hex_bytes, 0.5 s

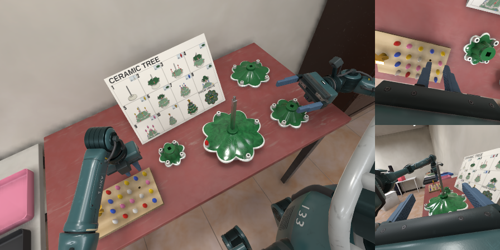R 254 521 434, -96 -10 -27, -27 0 96, 110. L -275 603 248, 0 100 0, 90 0 44, 28. Base. Camera 1518, -12 82 56, 99 15 0

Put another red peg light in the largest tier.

80080080080080080000086B2EE8B5800800800BEE800800800
